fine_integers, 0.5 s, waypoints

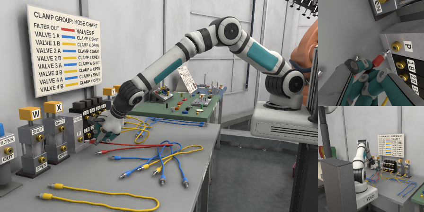R 704 424 57, 60 1 -80, 27 -94 19, 14, tips 0 -10 147, -20 7 93, 16 21 146, -2 8 145, 12 4 124. Base. Camera 123 1132 393, 40 -89 -22, -91 -42 1
70444,42397,5664,28484,4925,9615,1377,0,-1014,14733,-1989,677,9309,1574,2135,14641,-198,774,14547,1239,381,12433,0,0,0

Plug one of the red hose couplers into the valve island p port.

70735,42365,5579,28491,4929,9640,0,0,-427,14377,-2001,673,9393,1581,2133,14636,-219,306,14357,1269,359,12398,4,1,-1
